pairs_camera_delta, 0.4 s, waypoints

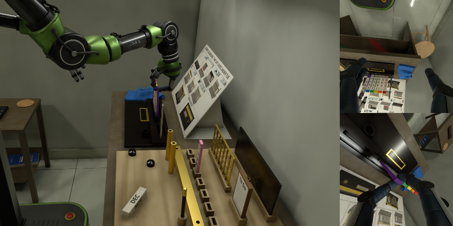R -40 -99 1133, -34 59 73, -76 -63 15, 13, tips 0 -6 143, 12 10 147, -12 38 147. L -383 -180 1239, 41 77 49, -15 -48 87, 126, tips 0 72 146, 12 -71 147, -12 -71 147. Base. Camera 1423, 7 -87 -48

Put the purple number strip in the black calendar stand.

R: position x=+1 y=+5 z=+4 rotation rx=-0.2 ry=-0.4 rz=+0.9 grip=-13 thumb thumb_x=+0 thumb_y=+11 thumb_z=-5 index index_x=+0 index_y=-14 index_z=-6 middle middle_x=+0 middle_y=+0 middle_z=+0 | L: position x=+0 y=+0 z=+0 grip=-1 thumb thumb_x=+0 thumb_y=+0 thumb_z=+0 index index_x=+0 index_y=+1 index_z=+0 middle middle_x=+0 middle_y=+0 middle_z=+1 | base forward=+0 left=+0 turn_left=+0.0
